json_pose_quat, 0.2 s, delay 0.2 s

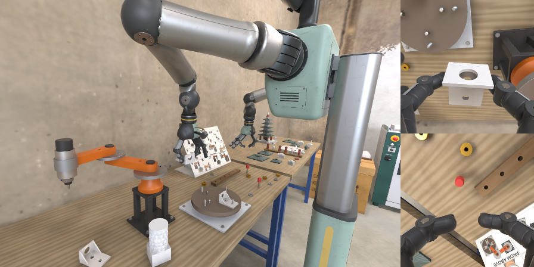R 393 -324 181, 0 0 -100, 63 78 0, 22, tips 0 -21 129, 23 101 130, 0 19 131, -23 102 129. L 372 260 252, 7 -8 -99, 16 98 -7, 41, tips 0 30 144, 23 -78 145, 0 -28 146, -23 -79 145. Base. Camera -128 801 496, 62 -76 -19, -77 -64 4
{"right": {"position": [0.393, -0.324, 0.181], "rotation": [0.002, -0.332, -0.943, 0.001], "gripper": 0.022, "thumb": [0.000, -0.021, 0.129], "index": [0.023, 0.101, 0.130], "middle": [0.000, 0.019, 0.131], "ring": [-0.023, 0.102, 0.129]}, "left": {"position": [0.372, 0.260, 0.252], "rotation": [0.037, 0.081, 0.995, -0.037], "gripper": 0.041, "thumb": [0.000, 0.030, 0.144], "index": [0.023, -0.078, 0.145], "middle": [0.000, -0.028, 0.146], "ring": [-0.023, -0.079, 0.145]}, "base": [0.000, 0.000, 0.000]}

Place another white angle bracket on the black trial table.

{"right": {"position": [0.393, -0.325, 0.181], "rotation": [0.002, -0.332, -0.943, 0.000], "gripper": 0.023, "index": [0.023, 0.103, 0.129], "middle": [0.000, 0.020, 0.131]}, "left": {"position": [0.358, 0.168, 0.224], "rotation": [0.034, 0.029, 0.999, -0.015], "gripper": 0.027, "thumb": [0.000, 0.005, 0.135], "middle": [0.000, 0.010, 0.130], "ring": [-0.023, -0.078, 0.145]}}
